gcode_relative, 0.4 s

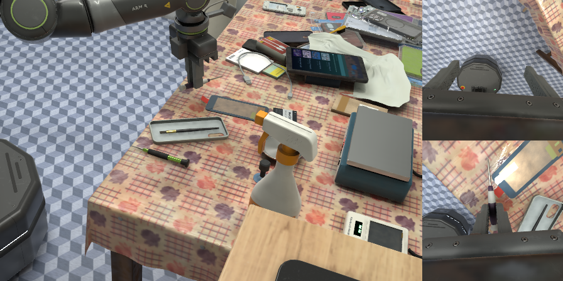R 572 -454 56, 15 2 -99, 18 -98 1, 12. L 592 -100 242, 0 0 -100, 0 -100 0, 110. Camera 156 -1278 623, 39 68 -62, 90 -43 10

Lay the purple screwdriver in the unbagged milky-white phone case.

T1 G91 G1 X-51.1 Y-65.6 Z-1.0 A0.0 B0.1 C-18.0 S0.0
T2 G91 G1 X-0.2 Y-0.3 Z0.0
